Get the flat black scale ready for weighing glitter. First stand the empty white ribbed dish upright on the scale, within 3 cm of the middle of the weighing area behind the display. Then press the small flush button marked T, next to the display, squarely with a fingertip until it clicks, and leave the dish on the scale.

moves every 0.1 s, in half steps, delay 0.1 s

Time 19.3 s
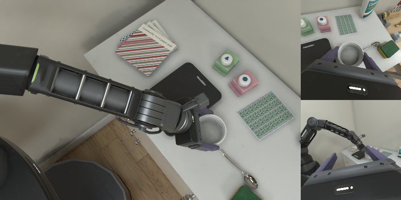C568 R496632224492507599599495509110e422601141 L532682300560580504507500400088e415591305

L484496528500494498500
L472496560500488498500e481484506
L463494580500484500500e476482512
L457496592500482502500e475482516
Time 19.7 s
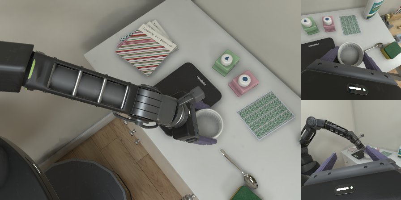C568 R496632224492507599599495509110e422601141 L530682306560579507512500401088e413589306

L458496594500482500500
L459498589500482500500
L464504576500484500500
L472514558500490500500
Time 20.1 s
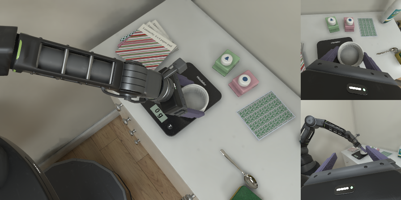C568 R496632224492507599599495509110e422601141 L521681326559580515525500403088e407585310

L484522536
L491524514
L495518503
L498508500502500500522
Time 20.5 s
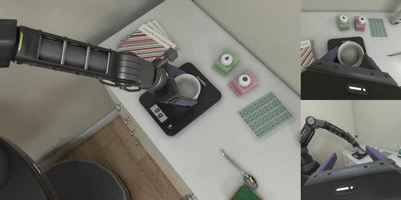C568 R496632225492507599599495509110e422601141 L517686335558580517529500404088e407586313

hold
hold
hold
hold
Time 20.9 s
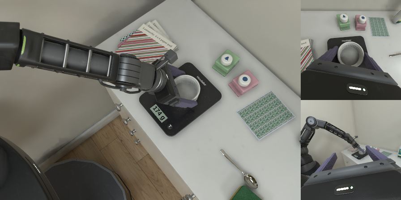C568 R496632224492507599599495509110e422601141 L517687335558580518529500404100e408587312

hold
hold
hold
L482478494498500502500
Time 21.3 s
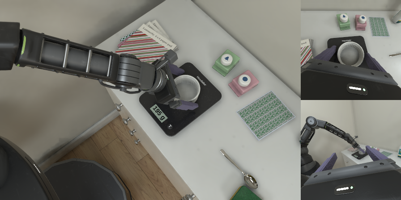C568 R496632224492507599599495509110e422601141 L517688335558580518529500404110e408587312

L465460489497500507500
R496498499 L457454481496504517500
L458460470494506528460
L464470459493508532460e493506522
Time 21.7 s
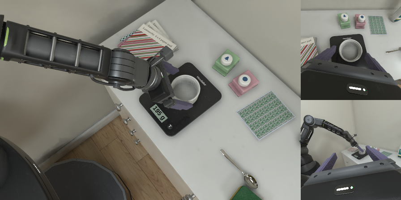C568 R496632224492507599599495509110e422601141 L511681332553583516528501404110e402583314

L469482445491508533460e509514514
L474494440491508535500e529522502
L481506435491508535460e545534498
L487520435491508533460e554544494
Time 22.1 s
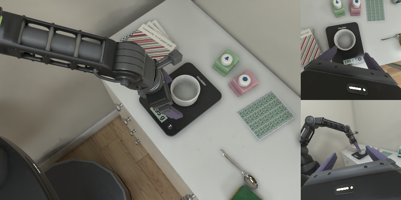C568 R496632224492507599599495509110e422601141 L505677321532594509522502403097e403585316

L488532445493508532460
L488542458493508532460
L489546470494506528460
L493544485496504517460
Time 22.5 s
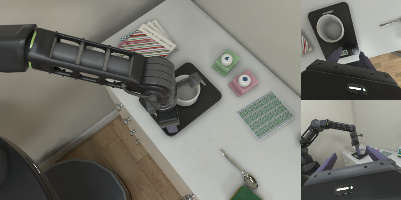C568 R496632224492507599599495509110e422601141 L503683309508600502516501401061e416596314

L497532495499502506460
L496516501500500500460
L496504501500500498466
hold
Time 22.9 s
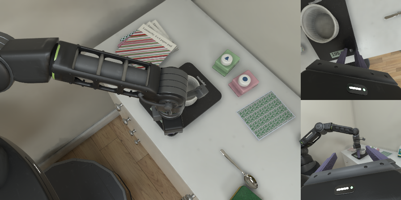C568 R496632224492507599599495509110e422601141 L502691307500600500514500401025e421602313

hold
hold
L500508502
L500518502
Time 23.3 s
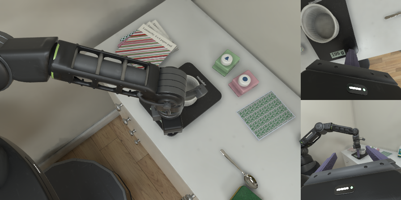C568 R496632224492507599599495509110e422601141 L502691307500600500514500401000e420602313

L498520500
L496514501
L496508501
hold
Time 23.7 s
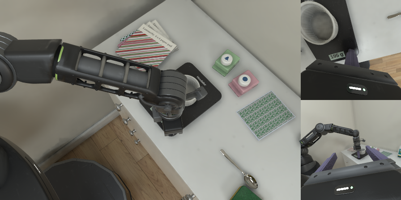C568 R496632224492507599599495509110e422601141 L503694307500600500514500401000e421603313

hold
L498478500501500494500
L500452500502498483540
L498436500504498472540
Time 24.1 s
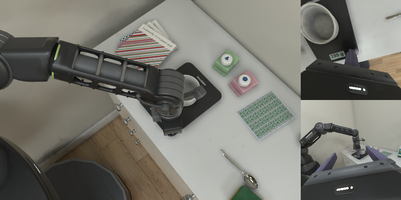C568 R496632224492507599599495509110e422601141 L503692307504600500515500401000e420602314

L496436499505500466540
L489438498506500464540
L484440500506500464540
L475442497504500462540
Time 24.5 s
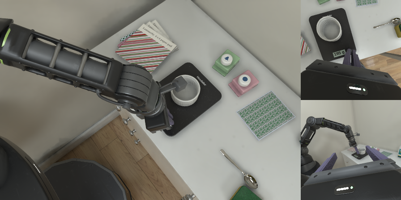C568 R496632224492507599599495509110e422601141 L501676307533594506515501401015e401583315

L470448496504500464540
L469456497505500468540
L470466496504500472540
L481482498501500485540
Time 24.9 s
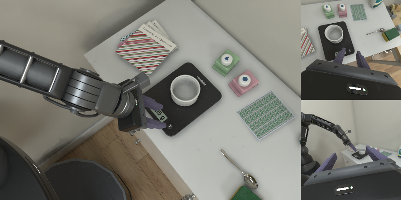C568 R496632224492507599599495509110e422601141 L495667306555583509515500401051e383572312

L492494500499500496540
L498500500500502500540
L498500500500500500540
L498498500500500500532
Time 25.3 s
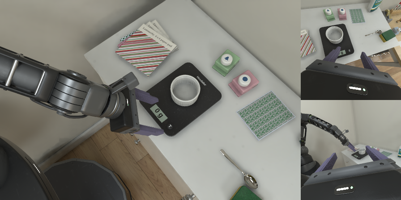C568 R496632224492507599599495509110e422601141 L494666306557582508515500401082e381572312

hold
hold
hold
hold
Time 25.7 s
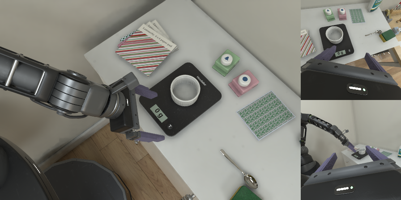C568 R496632224492507599599495509110e422601141 L494666306557582508515500401110e381572312

hold
hold
hold
hold
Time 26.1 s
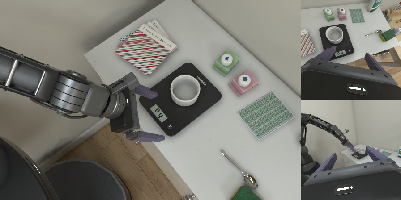C568 R496632224492507599599495509110e422601141 L494666306557582508515500401110e381572312

hold
hold
hold
hold
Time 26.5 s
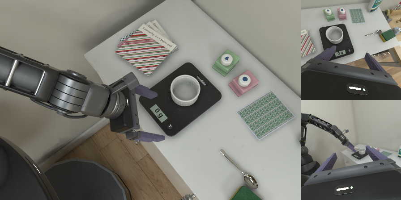C568 R496632224492507599599495509110e422601141 L494666306557582508515500401110e381572312

done
